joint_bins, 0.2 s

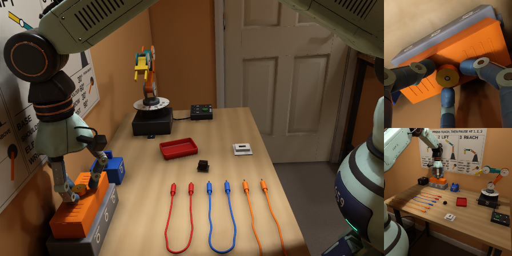R joints -5 44 66 -1 62 -25, 608 56 104, -1 0 -100, 86 50 -1, 34, tips 0 -26 146, 22 12 147, -21 12 146. Torso joints 265. Base. Camera 371 509 433, 3 -90 -43, -100 0 -6

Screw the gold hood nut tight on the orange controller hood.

128 128 128 128 128 128 58 128 129 128 126 127 128 129 127 128 128 128 128 128
